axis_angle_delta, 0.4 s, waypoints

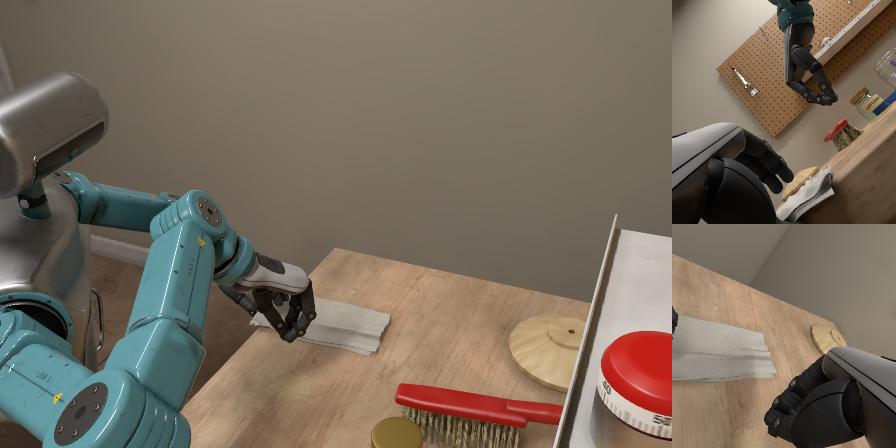R 458 -231 87, -1 0 -100, 100 0 -1, 0, tips 14 47 123, 22 51 125, 6 51 124. L 469 -64 14, 53 -59 -61, -41 46 -79, 42, tips 15 -18 124, 21 -75 125, 4 -75 125. Camera 330 -939 642, 25 84 -48, 95 -31 -5

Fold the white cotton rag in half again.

right position: 0.0 0.0 0.0; gripper: 0.0; thumb: 0.6 3.2 -1.9; index: -0.3 -2.3 -1.2; middle: -0.1 -1.0 -0.5
left position: 0.1 0.0 1.4; gripper: 4.2; thumb: 0.0 0.0 0.0; index: 0.0 0.0 0.0; middle: 0.0 0.0 0.0
